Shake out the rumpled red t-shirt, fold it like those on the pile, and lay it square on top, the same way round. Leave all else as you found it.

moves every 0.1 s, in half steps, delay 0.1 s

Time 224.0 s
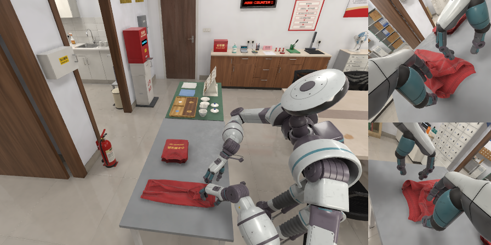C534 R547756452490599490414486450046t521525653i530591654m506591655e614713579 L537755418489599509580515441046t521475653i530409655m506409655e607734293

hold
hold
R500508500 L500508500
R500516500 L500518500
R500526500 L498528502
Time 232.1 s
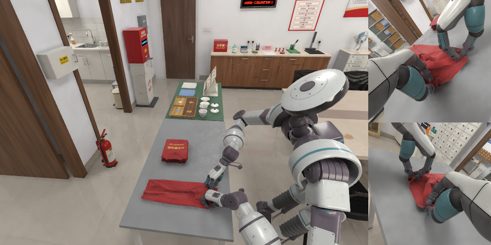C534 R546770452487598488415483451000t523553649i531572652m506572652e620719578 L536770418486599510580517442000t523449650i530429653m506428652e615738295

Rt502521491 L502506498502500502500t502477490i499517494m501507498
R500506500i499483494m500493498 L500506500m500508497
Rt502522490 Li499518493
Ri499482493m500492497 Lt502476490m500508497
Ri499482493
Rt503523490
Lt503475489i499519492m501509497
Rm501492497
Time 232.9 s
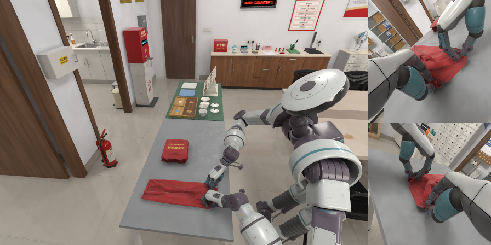C534 R546770452485598487415481451000t523553650i530572653m505571653e621720578 L537769418485598512579519442000t522448651i529429653m506429653e616738294

Ri499481492
Rt503523489
Re534540484 L500508500i501520492
Re541550479
R498498500 L498498500
R492480501 L492482501
R482456503 L482458503498500500500
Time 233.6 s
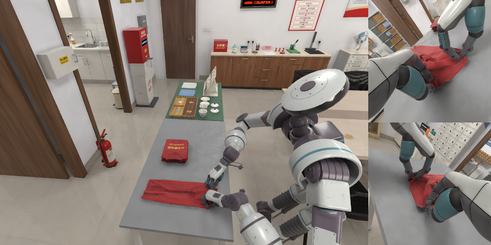C534 R546770452485598487415481451000t523553650i530572653m506571653e626725576 L537769418485598512579519442000t523449651i530429654m507430653e616738294

R470432505 L473436507t502474488
R459422507 L465426508498500498500
R451420510502500498500 L457424509497500496500i499520492m500507497
R445426511501500496500 L449424509
R441430512501500496500 L445428509497500496500
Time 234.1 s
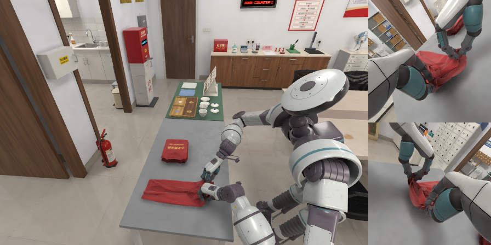C534 R538754453486598488415482451000t523553650i530572653m506571653e617719577 L529754420485598510579518442000t523449651i530429654m507432653e603737298

R437436512 L441432510m500507497
R433438511502500498500 L437436512497500496500
R427442512501502496500 L435442513t502473488m500507497
R425446512501500496500 L431446513498500498500
R421454513502500498500 L425454512498500498500i499520492
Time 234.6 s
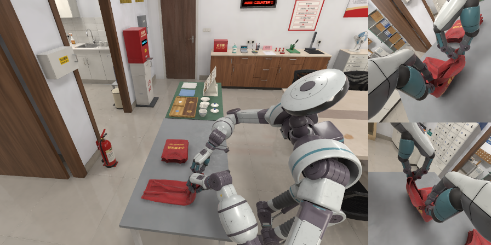C534 R521737456489599489414485451000t523553650i530572653m506571653e602710575 L514736422488599508580514441000t523449651i530430654m506433653e584733306

R417464514502500498500 L423462515499500496500m501507497
R414474516502500498500t502524489 L421474513497498496500
R412478517502500498500 L417480514498498498500t502473488i497521491
R412486517504500497500 L415490516498500498500i497521491e450480539
R409496515504500497500 L415500516497500496500m500507497
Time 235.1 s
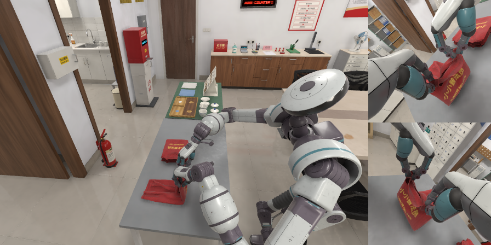C534 R499728459492599491414489450000t523553650i530572653m506571653e589704570 L493727425491599506580511442000t524448651i531430654m506433653e568729317

R409506515502502498500m500492497 L417508514
R409512515502502498500 L417514514498500498500
R414522516502500498500 L419522513498500498500t503472487i501522491
R415530516502500498500i499480492 L421528513498500498500
R419544515502500498500 L425540514
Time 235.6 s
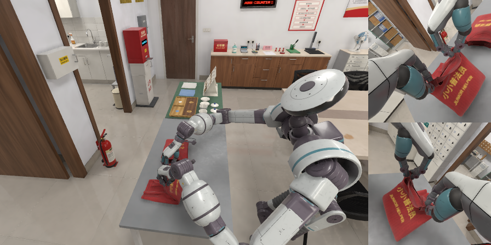C534 R476729463496600493414493450000t523553650i530572653m505570653e578701561 L472730429495600503580506441000t523448652i529429654m506434653e557725328

R423550515 L429552514498500500500
R429560514502502500500m501492497 L435562513498500500500m501506497
R435564513502502500500t502525489 L441566510498498500500
R447560509502500500500 L450564506498498500500
R463552506m501492496 L464554504500500500500
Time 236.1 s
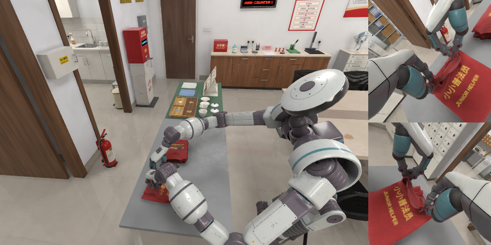C534 R457743466499600494413496450000t523553651i531571654m506569653e570703551 L454743432498600502581503441000t524448652i533430654m506435652e552725338

R478534502502500502500i498480492 L480536503
R492518501 L494518501
R500502500t502525488
Rt502526488
hold
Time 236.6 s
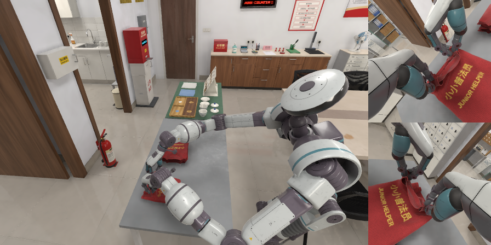C534 R451750467499600496413497450000t523553651i532571654m506569653e568705547 L449750433498600502581503441000t524448652i533430654m507434652e551727341

hold
Ri497480492
Rm500491496 L500502498
hold
Ri499479491
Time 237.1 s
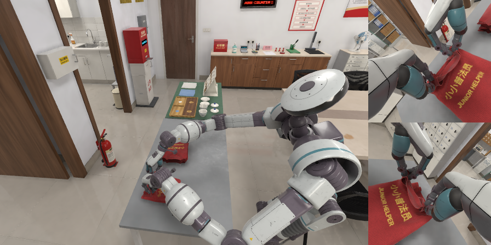C534 R451750467499600496413497450000t522553651i530571654m506569653e568705547 L449751432498600502581503441000t524448652i533430654m507434652e552727341

hold
Rt503527488
hold
R498502500 L498502500
R494508501500502500500m501491496 L496506501
R490516500i497479491 L492514499498500498500
R484528499502504498500 L488524500
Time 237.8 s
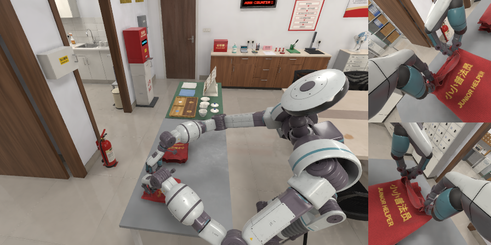C534 R450751467499600495413497451000t523553651i532571654m505568653e568705546 L448752432498600501581503441000t524448652i533430654m507434652e552727341

R478536500502506498500t503527487 L486532500
R478540502502506500500 L486538500500498500500
R480540503500506500500i499478491 L488538500
R487532504500506502500 L492530499
R492526503 L494522501
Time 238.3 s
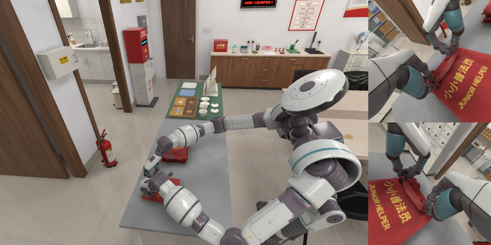C534 R445761467500600496411499455000t522553651i530571654m505568653e565707541 L445760432499600501581501442000t524448652i533430654m507434652e552728344

R496514501
R498506500500502500500 L498504500
hold
R502500498500500500500
hold
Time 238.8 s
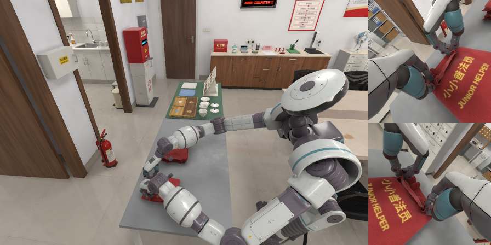C534 R445763468500600496410498457000t522553651i530571654m505568653e565708540 L444762432498600501581502442000t524448652i533430654m507434652e552729345

hold
L500498500
hold
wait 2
R496502503498502502500 L498502500502502502500
R494504503 L496504501503502504500
